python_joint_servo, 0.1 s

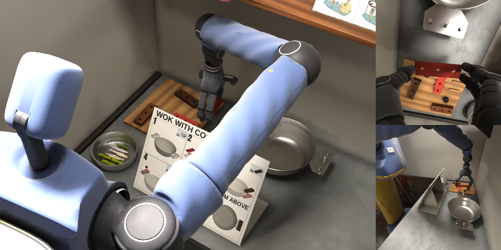R joints 101 16 -116 84 -69 13 -26, 857 -37 128, 0 -1 -100, -100 -6 0, 106, tips 0 -66 177, 15 63 178, -15 63 178. Torso joints 716. Base. Camera -450 -597 1549, 61 31 -73, 44 -90 -1
arm.servo_j([1.766, 0.286, -2.024, 1.458, -1.201, 0.221, -0.460])
arm.gripper.move(0.106)
arm.move_thumb(0.000, -0.066, 0.177)
arm.move_index(0.015, 0.063, 0.178)
arm.move_middle(-0.015, 0.063, 0.178)
torso.move(0.716)
base.move(0.000, 0.000, 0.000)

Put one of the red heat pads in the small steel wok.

arm.servo_j([1.763, 0.304, -2.008, 1.449, -1.220, 0.220, -0.377])
arm.gripper.move(0.091)
arm.move_thumb(0.000, -0.060, 0.177)
arm.move_index(0.015, 0.058, 0.178)
arm.move_middle(-0.015, 0.058, 0.179)
